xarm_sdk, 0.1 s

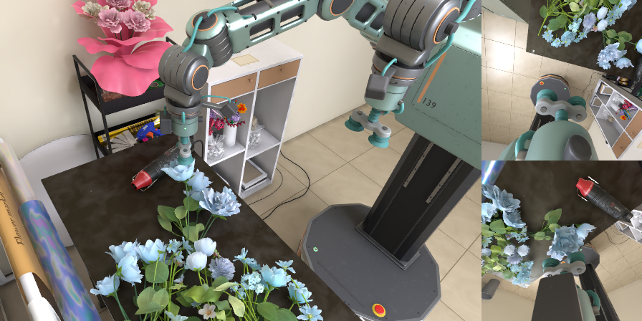R 708 -289 215, 0 0 -100, -48 -88 0, 40. L 530 -18 376, 0 0 -100, 0 -100 0, 40. Camera 996 170 696, -52 -52 -67, -77 63 11
right.set_servo_cartesian([707.7, -288.8, 214.7, -179.7, 0.0, -28.7])
right.set_gripper_position(850)
left.set_servo_cartesian([529.8, -18.4, 376.5, -180.0, 0.0, 0.0])
left.set_gripper_position(850)

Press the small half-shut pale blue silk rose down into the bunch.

right.set_servo_cartesian([711.7, -291.4, 214.6, -179.7, -0.1, -27.8])
left.set_servo_cartesian([529.1, -17.7, 376.9, -180.0, 0.0, 0.0])
